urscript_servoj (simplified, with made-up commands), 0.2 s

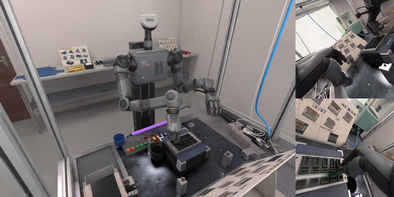R joints 35 13 -33 92 -4 -98 65, 633 -101 134, 0 0 -100, 88 -47 1, 0, tips 15 41 123, 24 54 125, 6 45 64, -14 43 57. L joints -4 13 -2 130 29 -61 -11, 549 205 163, 42 -20 -88, -81 35 -47, 55, tips 17 -11 124, 27 -82 125, 6 -83 125, -16 -84 121. Torso joints 672. Base. Camera 1126 -445 692, -82 33 -47, 38 92 -3
right: servoj([0.6179, 0.2206, -0.5770, 1.6001, -0.0705, -1.7101, 1.1402])
right: rq_move(255)
right: set_thumb([0.015, 0.041, 0.123])
right: set_index([0.024, 0.054, 0.125])
right: set_middle([0.006, 0.045, 0.064])
right: set_ring([-0.014, 0.043, 0.057])
left: servoj([-0.0763, 0.2332, -0.0425, 2.2721, 0.5123, -1.0566, -0.1923])
left: rq_move(109)
left: set_thumb([0.017, -0.011, 0.124])
left: set_index([0.027, -0.082, 0.125])
left: set_middle([0.006, -0.083, 0.125])
left: set_ring([-0.016, -0.084, 0.121])
set_torso([0.672])
set_base([0.000, 0.000, 0.0000])

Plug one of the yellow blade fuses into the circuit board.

right: servoj([0.5920, 0.2173, -0.5945, 1.6150, -0.1312, -1.7014, 1.2061])
right: set_thumb([0.020, 0.054, 0.119])
right: set_index([0.023, 0.041, 0.119])
right: set_ring([-0.013, 0.043, 0.057])
left: servoj([-0.0772, 0.2334, -0.0421, 2.2733, 0.5130, -1.0568, -0.1923])
left: rq_move(108)
left: set_index([0.027, -0.083, 0.125])
set_base([0.000, 0.000, -0.0002])
